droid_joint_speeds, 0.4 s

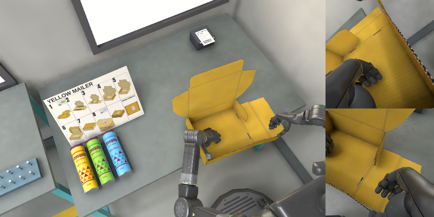R joints 10 53 -11 134 58 -80 53, 345 -200 891, -21 43 -88, 97 3 -22, 34, tips 15 22 125, 21 71 125, 3 72 126, -13 72 121, -27 73 109. L joints 37 25 -36 91 68 -83 -51, 449 91 798, 0 1 -100, -4 100 1, 60, tips 15 -9 124, 21 -85 125, 4 -84 125, -13 -84 122, -28 -87 109. Torso joints 288. Base. Camera 95 471 2112, 44 -17 -88, -43 -90 -4

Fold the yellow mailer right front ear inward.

[-0.14, -0.16, -0.26, -0.14, -0.66, 0.22, -0.08, 0.65, 0.000, 0.000, 0.000, 0.000, 0.000, 0.000, 0.000, 0.000, 0.000, 0.000, 0.000, 0.000, 0.000, 0.000, 0.000, 0.00, 0.00, 0.00, 0.00, 0.00, 0.00, 0.00, 0.34, 0.000, 0.000, 0.000, 0.003, 0.005, 0.002, 0.000, 0.000, 0.000, 0.000, 0.000, 0.000, 0.000, 0.000, 0.000, 0.000, 0.000, 0.000, 0.000]
